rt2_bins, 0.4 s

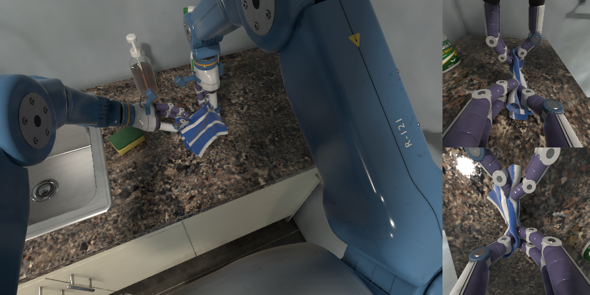R 619 -186 123, -1 -1 -100, 100 8 -1, 0, tips 0 -6 146, 12 6 147, -12 6 147. L 611 -106 107, -1 -87 -49, -100 0 0, 0, tips 0 6 146, 12 -5 147, -12 -6 148. Camera 147 -28 631, 52 -22 -82, -38 -92 1

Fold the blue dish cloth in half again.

0 160 128 98 128 128 128 255 128 128 128 128 128 128 128 128 128 160 127 102 133 128 139 255 128 128 128 128 128 128 128 128 128
